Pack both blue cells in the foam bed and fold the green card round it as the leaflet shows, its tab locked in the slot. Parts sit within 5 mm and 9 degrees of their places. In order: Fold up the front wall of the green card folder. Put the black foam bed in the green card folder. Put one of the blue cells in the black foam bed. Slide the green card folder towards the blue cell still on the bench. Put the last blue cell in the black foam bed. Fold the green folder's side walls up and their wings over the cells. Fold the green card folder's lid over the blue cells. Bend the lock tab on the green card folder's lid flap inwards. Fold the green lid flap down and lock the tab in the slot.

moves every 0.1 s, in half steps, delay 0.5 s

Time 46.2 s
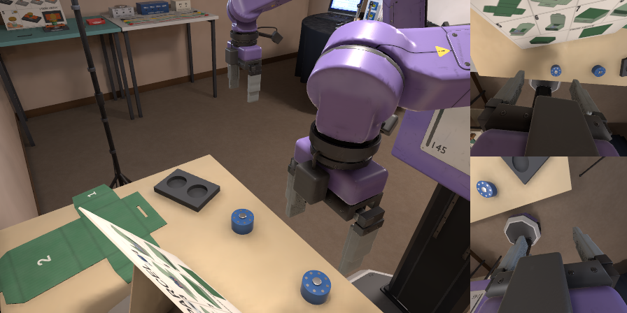C535 R507585450500600500452500588094e586504438 L530580320500600500452500588094e614524322

hold
L499502502
L499510515504502499500
L496524537510506501500
L493542565517512499500
L491558596525516500500
L494572625534518501500
L497580651539520503500
L504582675547520505500e479522512
L512578694553518505500e478524516
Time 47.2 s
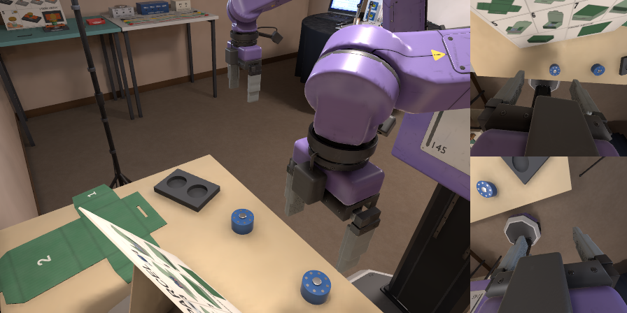C535 R507585450500600500452500588094e586504438 L530582322500600502453498588094e614524322

L517566704557512507500e478526514
L515546706560502510500e478526507
L506524694563490513500e482526504
L490498674563478515500e485522501
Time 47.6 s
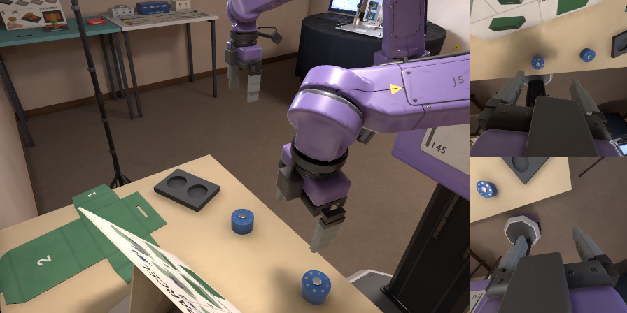C535 R507585450500600500452500588094e586504438 L529594342501598520463481591094e611527322

L466476643557464517500e488520498
L439456606554448516500e491516495
L413446563548434514500e495512490
L396444520540422512500e496510488
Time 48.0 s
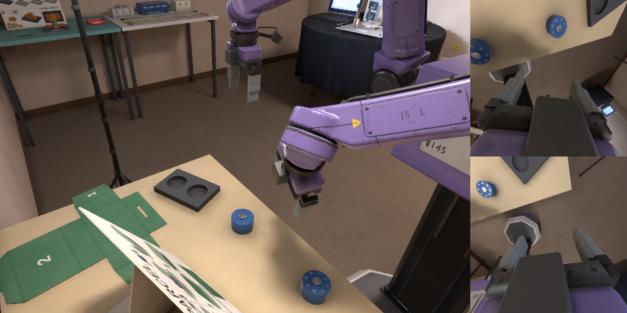C535 R507585450500600500452500588094e586504438 L531606378501586551472451582094e607532325

L388450477532414505500e499508485
L393464442524410498500e501506484
L408482416518408489500e499506483
L432508401512410479500e499506483
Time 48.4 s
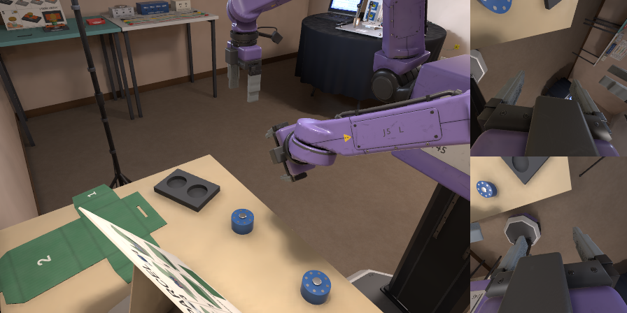C535 R507585450500600500452500588094e586504438 L526604406481562576465423553094e604536326

L459528395507414468500e499508483
L491548396500420458500e499508485
L521562401496428450500e500506487
L549570413496436444500e501504492
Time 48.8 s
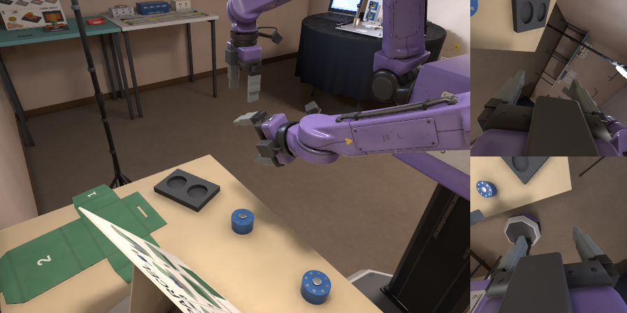C535 R507586450500600500452500588094e586504438 L508595405442544568451414514094e603537325

L571570427495444439500e501504492
L589566444497452435500e500504494
L602558461497462435500e500504494
L608548473498470436500e499502496
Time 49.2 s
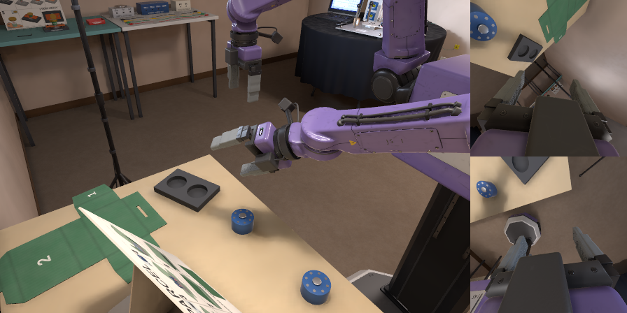C535 R507585450500600500452500588094e586504438 L499598388423554534438424480094e603538322

L608536486500476439500e499504496
L602524492500480443500e499504497
L593516500501484448500
L582508502502488456500
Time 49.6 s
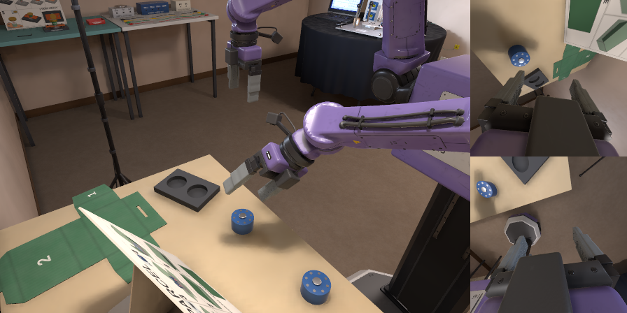C535 R507585450500600500452500588094e586504438 L509611374440580507426448457094e603539320

L568502506504492463500
L553498505503494473500
L535498503502496482500
L519498500
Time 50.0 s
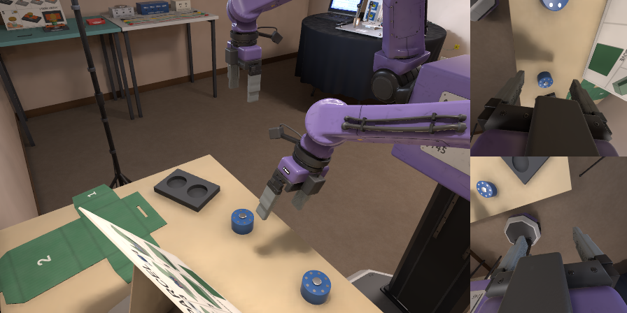C535 R507585450500600500452500588094e586504438 L528618371472596499420476445094e604540319

hold
hold
L500500500501500498500
hold
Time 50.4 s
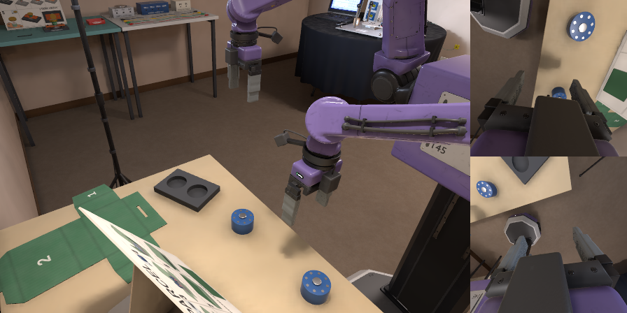C535 R507585450500600500452500588094e586504438 L541619372495600500420496440094e603540318

hold
B500500497
B500500489
B500500478
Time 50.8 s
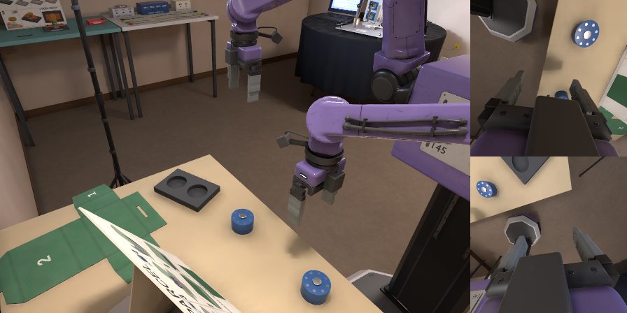C535 R507585450500600500452500588094e586504438 L543619372499600500421500439094e604540318

R501500503 B500500468
R501500504 L501500504 B500500458
B500500448
R501500503 B500500440
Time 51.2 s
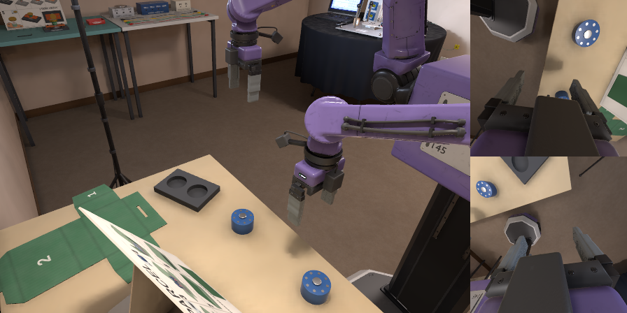C535 R507585450500600500452500588094e586504439 L543619372500600500421500439094e603540318

L499498502 B500500434
B500500428
R502498501 B500500423
B500500420
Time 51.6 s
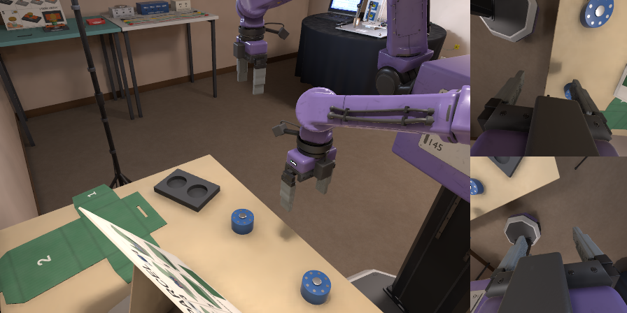C535 R514585465500600500462500593094e590504444 L541619384500600500415500448094e596540323

L502500501 B500500420
R502500501 B500500420
B500500421
B500500424
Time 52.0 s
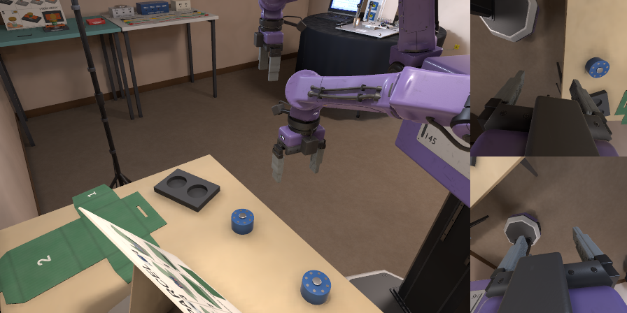C535 R530585492500600500482500598094e600504455 L540619407500600500406500466094e583540335

B500500429
B500500435
B500500442
R499498497 B500500450
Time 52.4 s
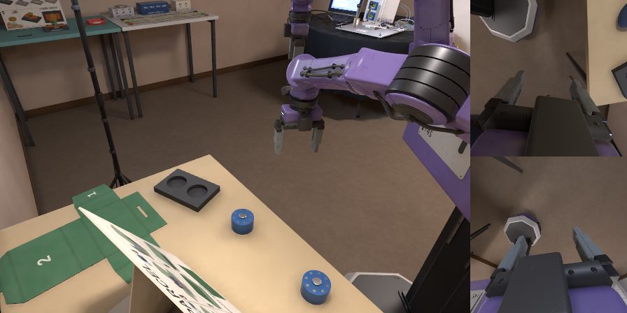C535 R556585518500600500506500600094e615504466 L545619433500600500401500490094e570540353

L499500497 B500500459
B500500469
R497500497 B500500480
B500500491
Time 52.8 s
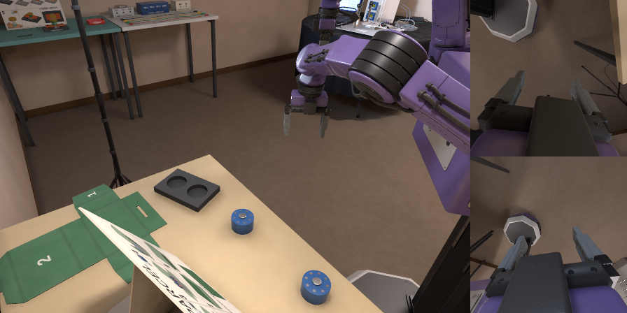C535 R583586536500600500526500597094e630504472 L555619454500600500401500510094e562540372

R497500497 L497500497 B504500498
B512500501
R496500501 B523500501
B533500501
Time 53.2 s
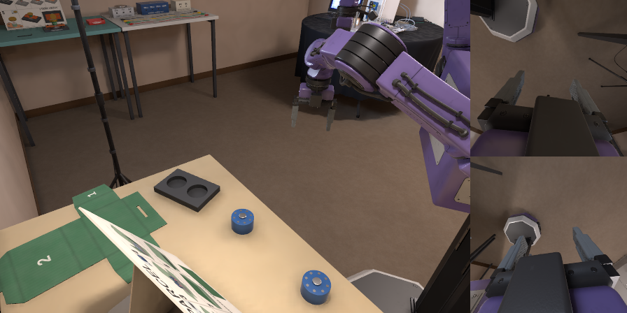C535 R598585542500600500536500593094e640504474 L561619464500600500402500521094e559540383

B542500501
B550500502
B556500501
B562500501
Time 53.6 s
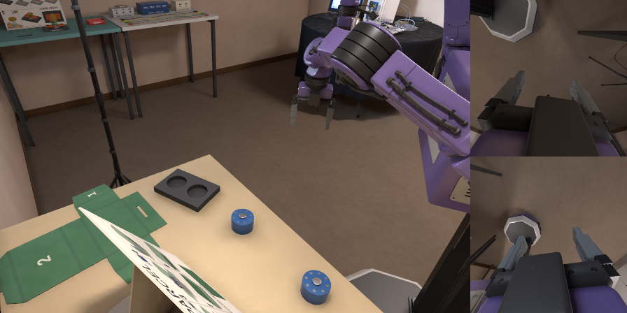C535 R598585543499600500538500593094e639504475 L560619466500600500403500523094e557540386

B566500501
B568500502
B569500502
B568500501
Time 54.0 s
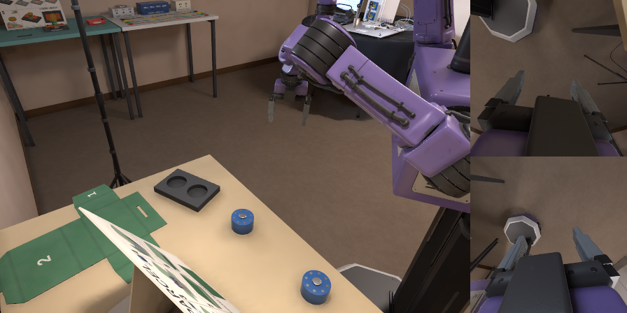C535 R579585551500600500537500593094e623504482 L541619473500600500402500522094e541540392

B565500501
B561500501
B555500501
L503498499 B548500501
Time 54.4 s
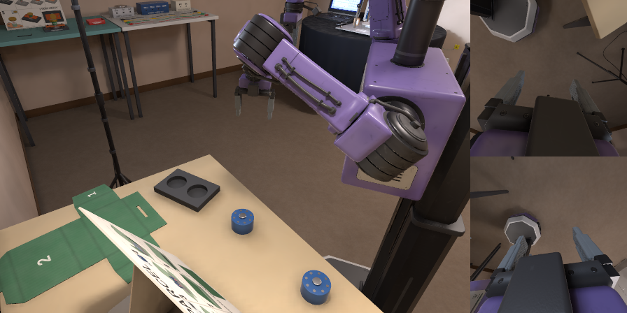C535 R552585561500600500537500593094e597504492 L514619484500600500402500522094e515540402

B539500501
B530500501
B520500500
B510500500
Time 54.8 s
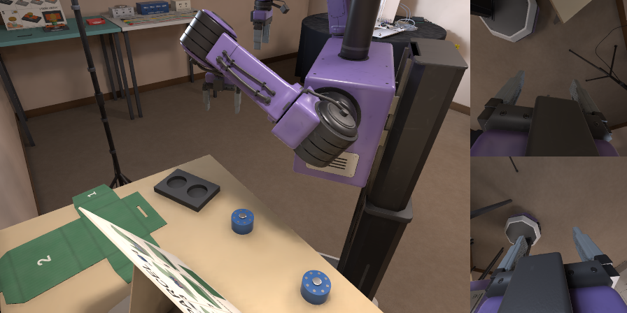C535 R526586571500600500537500593094e571504502 L489619494501600500402500522094e489540412

B503500503
B500500511
B499500521
R496500499 B499500532
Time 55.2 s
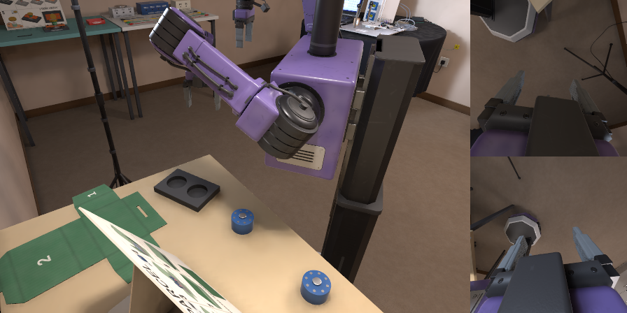C535 R510586577500600500536500593094e554504509 L474619499501600500402501521094e473540418

R494500498 B500500542
L497500497 B500500551
B500500559
B500500565
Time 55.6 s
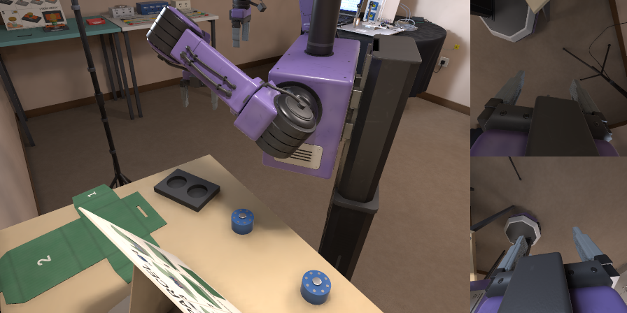C535 R507585576500600500535500594094e551504509 L472619498500600500402500519094e471540418

R499498497 B500500571
B500500575
R499500497 L501500498500498500500 B500500579
B500500581
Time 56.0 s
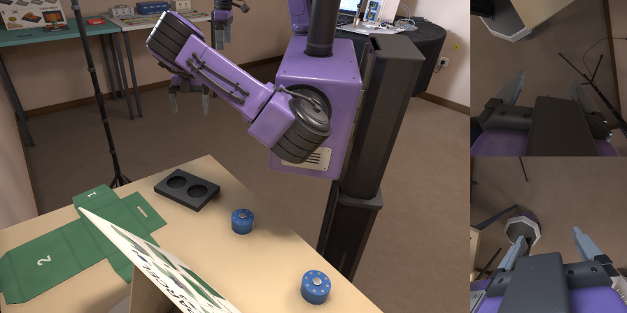C535 R488586567500600500522500598094e542504507 L464619485500600500400500506094e473540407

B500500582
B500500581
B500500578
B500500575
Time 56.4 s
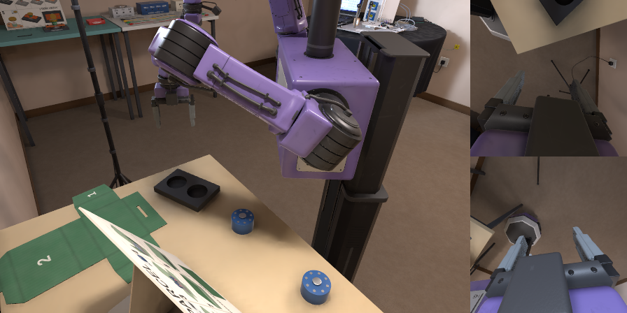C535 R461585548500600500500500600094e527504501 L455619462500600500401500485094e481540389

B500500570
B500500564
B500500557
B500500549
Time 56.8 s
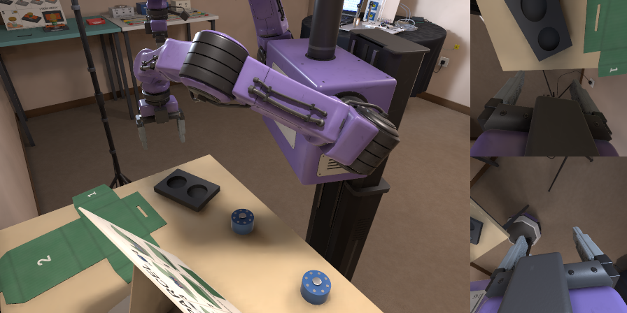C535 R437585520500600500476500597094e512504491 L452619435500600500408500461094e494540370

R501500503 L499500502 B500500540
B500500530
B500500520
R501500504 B500500510
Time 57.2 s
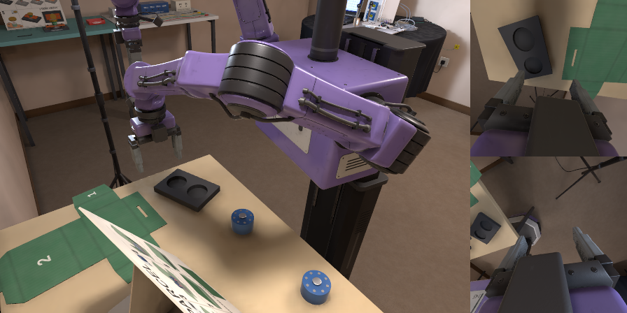C535 R422585492500600500457500590094e501504478 L454619413500600500418500443094e509540357

L499498504498502499500
hold
hold
hold
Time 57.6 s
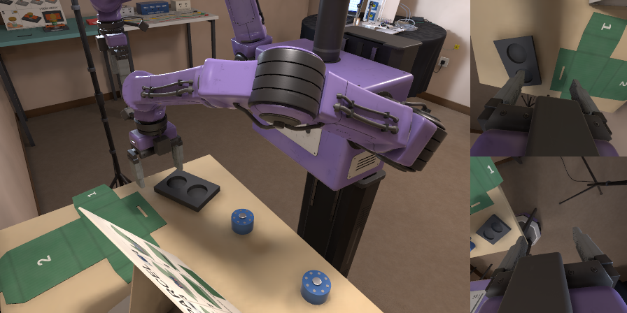C535 R417585477500600500447500585094e496504470 L457619401500600500425500434094e519540351

hold
R500522462492498493479e482508473 L498534499500500500460
R498544425485496489460e466518450 L496568499500500500460
R495560397480496485472e453526452 L494594498500502500460
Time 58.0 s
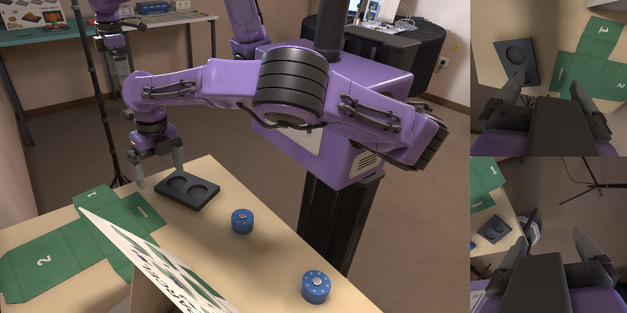C535 R416585476500600500446500584094e496504469 L457619400500600500425500434094e521540351

R493564390478496484478e450526474 L495594496502502501460
R497562389476494483500 L498564499502500501460
R501562392476494483485 L501528503501500503477
R501560392476496483500 L501506503499500502500
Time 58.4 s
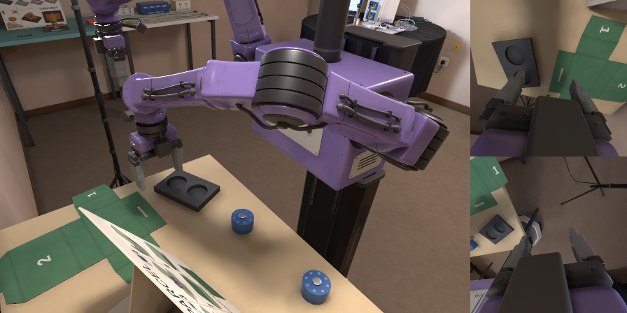C535 R416587472502600497446504584064e495504468 L457622400500600499425500434076e520541351

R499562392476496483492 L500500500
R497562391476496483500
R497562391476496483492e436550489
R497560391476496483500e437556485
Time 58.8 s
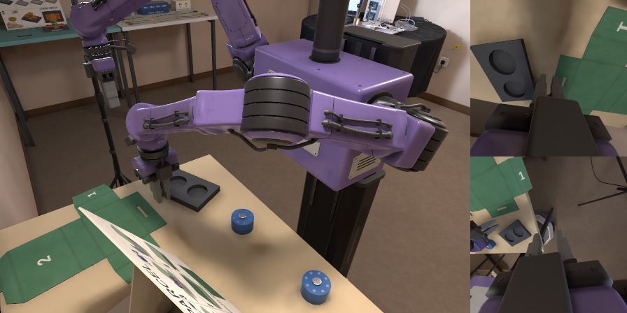C535 R415599453513598485445520581019e486509462 L456636400501600500425501434000e516549351

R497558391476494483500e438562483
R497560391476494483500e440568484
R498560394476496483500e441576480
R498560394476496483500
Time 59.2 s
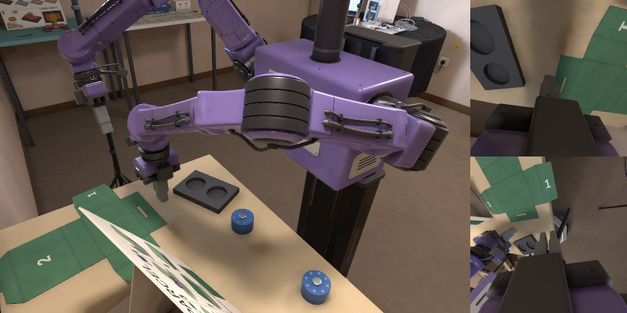C535 R415610434523593472445537575000e475515461 L456636400500600500424500435000e516549351

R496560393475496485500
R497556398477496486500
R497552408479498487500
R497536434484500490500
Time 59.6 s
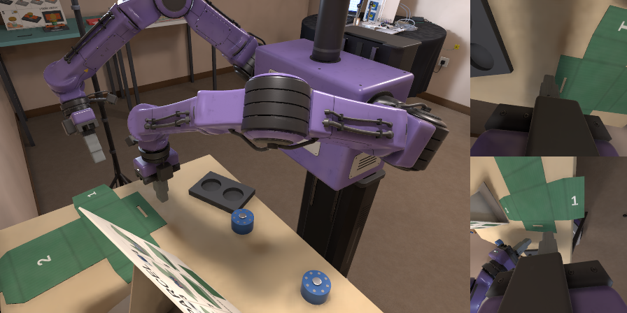C535 R414621415534585461447552567000e463526458 L456636400500600500424500435000e516549351

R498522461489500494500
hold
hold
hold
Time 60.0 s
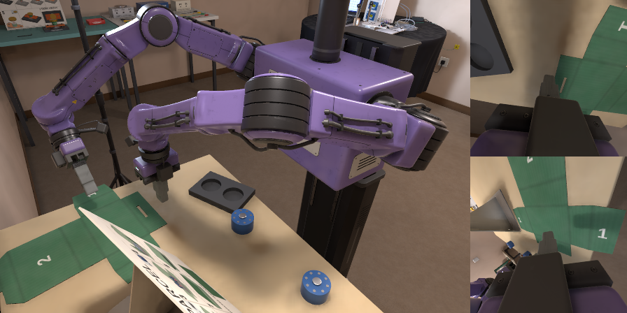C535 R413631396544575451451566558000e454542454 L456636400500600500424500435000e516549351

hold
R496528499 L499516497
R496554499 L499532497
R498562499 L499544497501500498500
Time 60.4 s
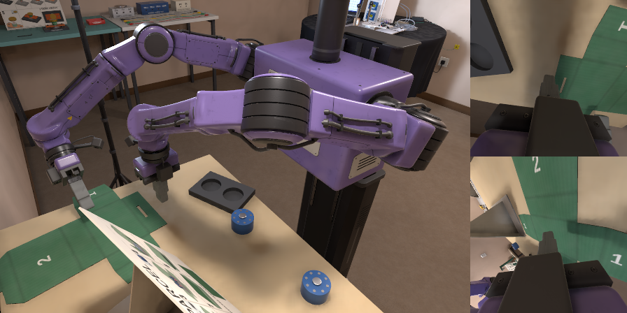C535 R413635389547571447454571553000e451552452 L456636400500600500424500435000e516549351

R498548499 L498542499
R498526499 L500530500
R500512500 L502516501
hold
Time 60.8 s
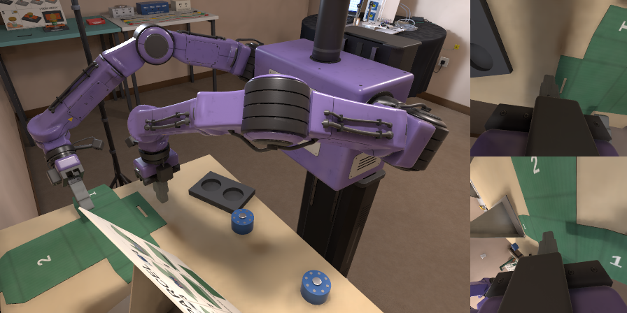C535 R413638389546571447454571553000e451553452 L456638400500600500424500435000e516549351

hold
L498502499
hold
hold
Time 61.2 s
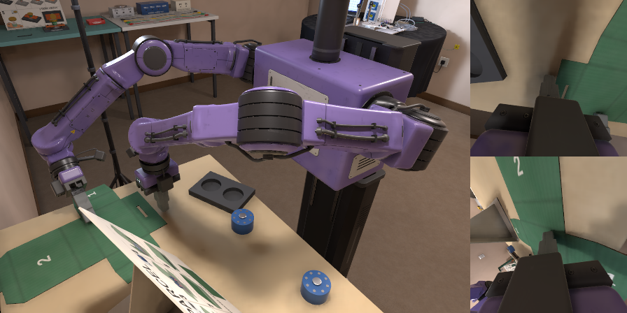C535 R412645389547570446453571553000e449560451 L456644400501600500424501435000e515554351

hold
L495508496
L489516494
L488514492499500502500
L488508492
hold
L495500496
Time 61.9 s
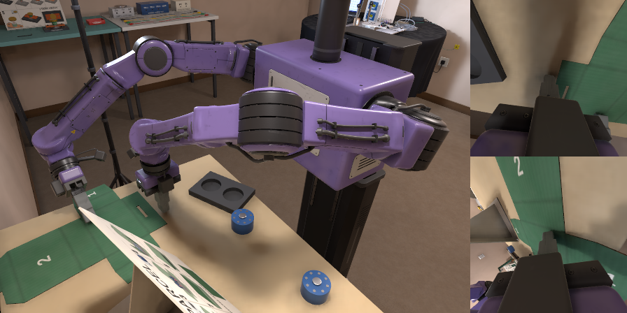C535 R412645389547570446453571553000e449561451 L456645400500600500424500435000e514554351

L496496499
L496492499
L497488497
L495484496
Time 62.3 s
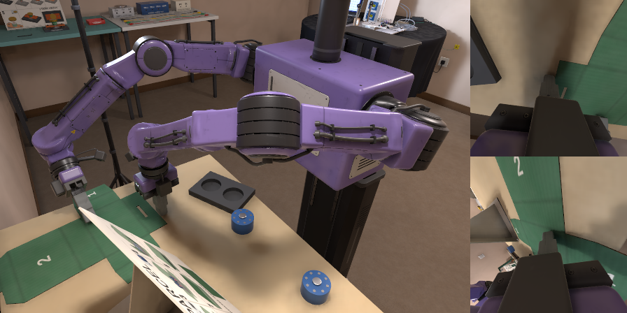C535 R412645389547570446453571553000e449561451 L455647399500600500424500435000e514556352

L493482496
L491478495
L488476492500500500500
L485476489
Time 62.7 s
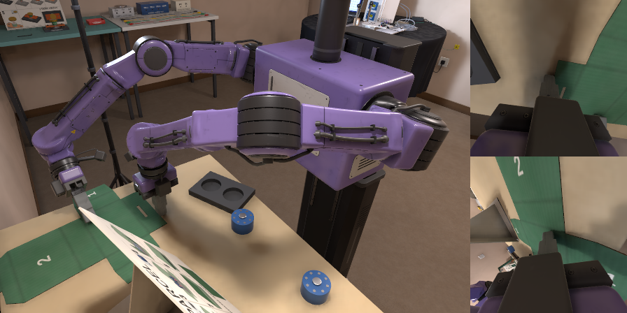C535 R412645389546570446453571553000e449561451 L454646398500600500424500435000e514556352

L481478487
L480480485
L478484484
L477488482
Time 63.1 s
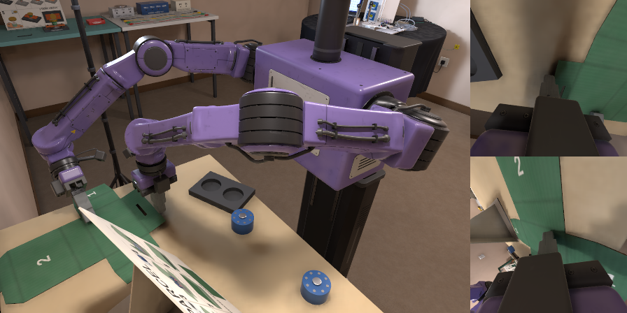C535 R412645389546570446454571553000e449561451 L454643398500600500424500435000e514554351

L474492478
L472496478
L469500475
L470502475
